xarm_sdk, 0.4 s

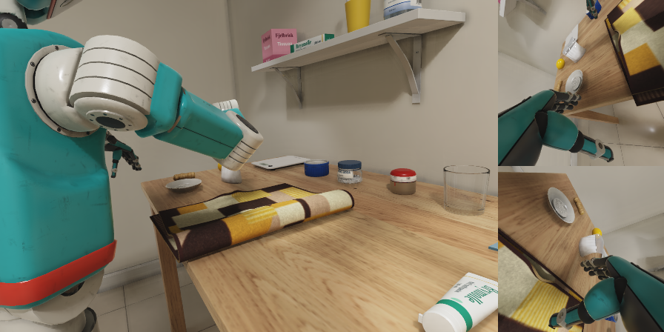R 500 -83 113, 11 -11 -99, 85 53 3, 63, tips 10 -8 81, 14 69 82, 3 70 83, -8 70 80, -18 69 67. L 364 153 129, 0 0 -100, -98 18 0, 63, tips 10 7 81, 14 -70 82, 3 -70 83, -8 -70 80, -19 -69 67. Camera -223 -391 265, 92 33 -20, 31 -95 -9
right.set_servo_cartesian([499.6, -83.2, 113.4, 178.0, 8.4, 121.9])
right.set_gripper_position(850)
right.move_thumb(9.6, -7.7, 80.9)
right.move_index(13.5, 69.3, 82.1)
right.move_middle(2.8, 69.8, 82.7)
right.move_ring(-8.4, 70.3, 80.1)
right.move_little(-18.2, 68.5, 67.5)
left.set_servo_cartesian([363.5, 152.5, 129.2, -179.8, 0.2, -100.3])
left.set_gripper_position(850)
left.move_thumb(10.3, 7.4, 81.4)
left.move_index(14.0, -70.1, 81.9)
left.move_middle(2.5, -70.2, 82.5)
left.move_ring(-8.3, -70.3, 80.4)
left.move_little(-18.6, -68.7, 67.4)

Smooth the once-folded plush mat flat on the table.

right.set_servo_cartesian([468.7, -160.1, 118.7, 178.4, 3.8, 105.1])
right.move_thumb(9.7, -7.8, 80.9)
right.move_index(13.5, 69.4, 82.6)
right.move_middle(2.9, 70.0, 82.7)
right.move_little(-18.1, 68.6, 67.4)
left.set_servo_cartesian([363.6, 152.1, 129.3, -179.8, 0.3, -100.3])
left.move_thumb(10.4, 7.4, 81.5)
left.move_index(14.1, -70.9, 82.0)
left.move_middle(2.6, -70.1, 82.1)
left.move_ring(-8.2, -70.5, 80.4)
left.move_little(-18.5, -68.4, 67.4)
